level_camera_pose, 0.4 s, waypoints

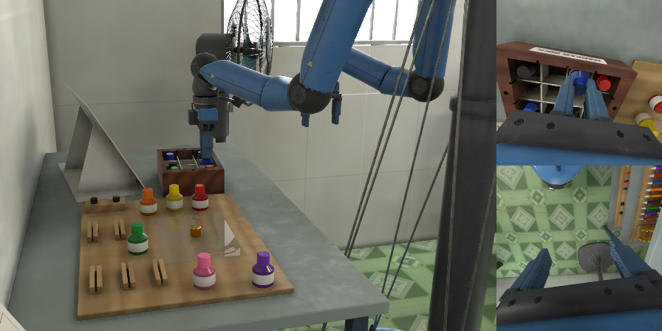R 225 377 1709, 0 100 0, -92 0 -38, 94. L -107 408 1458, 0 100 0, 21 0 -98, 20. Base. Camera 496, 0 29 96, 100 -1 0
R556594677500600500408500462094 L473602614500600500521500402020 B500500500

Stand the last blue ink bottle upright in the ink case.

L473607614500600500521500402000
